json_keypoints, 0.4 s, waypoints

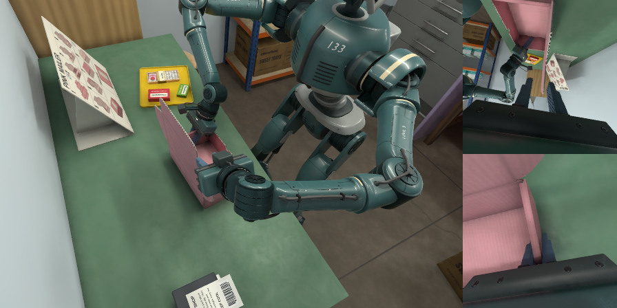R 479 -117 27, 44 0 -90, 0 -100 0, 9. L 562 142 281, -7 -84 -53, 99 -12 5, 29. Base. Camera 767 487 823, -38 -49 -79, -84 54 7
{"right": {"points": [426.0, -116.2, 134.6, 478.8, -102.2, 26.7, 478.7, -131.2, 26.8]}, "left": {"points": [570.6, 243.1, 344.5, 586.5, 138.9, 282.0, 537.5, 144.6, 279.5]}, "base": [0.0, 0.0, 0.000]}

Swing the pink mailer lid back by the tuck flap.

{"right": {"points": [426.3, -116.3, 129.8, 478.7, -106.5, 21.8, 478.6, -127.0, 21.9]}, "left": {"points": [576.1, 249.3, 340.2, 597.0, 140.9, 287.0, 547.8, 141.1, 290.2]}}
